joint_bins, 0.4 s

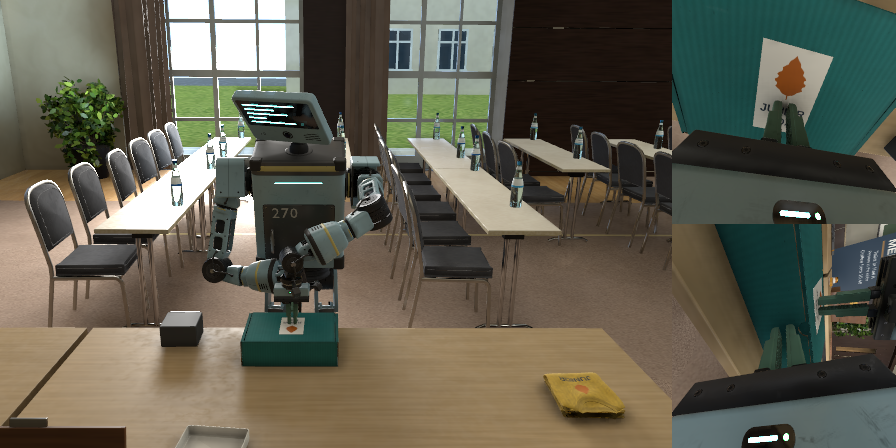R joints 22 15 -78 108 -54 -82 -10, 340 -10 59, 93 0 -38, 38 1 93, 8. L joints 101 5 -115 83 92 -65 77, 441 -9 100, -1 0 -100, -1 -100 0, 8. Torso joints 498. Base. Camera 2158 99 941, -96 2 -29, 2 100 1

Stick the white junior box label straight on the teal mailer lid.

128 128 128 128 128 128 128 21 129 130 127 140 124 129 138 21 128 128 128 128
